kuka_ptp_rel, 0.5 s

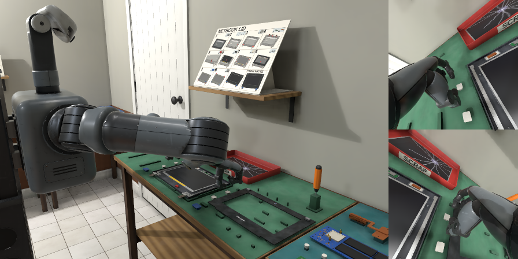R joints 69 67 -91 117 33 -62 96, 589 -163 22, 3 0 -100, 99 -15 3, 13, tips 17 26 107, 26 66 109, 6 43 75, -13 40 67. L joints 18 42 -30 114 15 -80 54, 583 221 21, 3 1 -100, -98 -17 -4, 15, tips 17 -23 108, 26 -66 109, 6 -44 75, -13 -40 67. Torso joints 588. Base. Camera -61 -906 502, 54 80 -25, 83 -56 -2

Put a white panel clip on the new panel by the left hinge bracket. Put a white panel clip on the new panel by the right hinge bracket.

R: PTP_REL {A1 -1.34, A2 -2.94, A3 -1.78, A4 -2.49, A5 -2.67, A6 -1.47, A7 5.01}
R: GRIP(12.5)
R: SET_thumb({thumb_x 0.1, thumb_y 1.1, thumb_z 1.7})
R: SET_index({index_x -0.2, index_y 2.2, index_z 0.6})
R: SET_middle({middle_x 0.0, middle_y 0.5, middle_z 1.6})
R: SET_ring({ring_x 0.0, ring_y 0.0, ring_z 0.5})
L: PTP_REL {A1 -1.41, A2 -0.62, A3 -1.42, A4 -2.09, A5 -2.04, A6 3.13, A7 0.63}
L: GRIP(12.3)
L: SET_thumb({thumb_x 0.2, thumb_y -3.3, thumb_z -0.3})
L: SET_index({index_x 0.4, index_y 0.1, index_z -0.4})
L: SET_middle({middle_x 0.0, middle_y -1.0, middle_z -0.6})
L: SET_ring({ring_x 0.0, ring_y 0.0, ring_z 0.2})
SET_torso({t1 1.3})
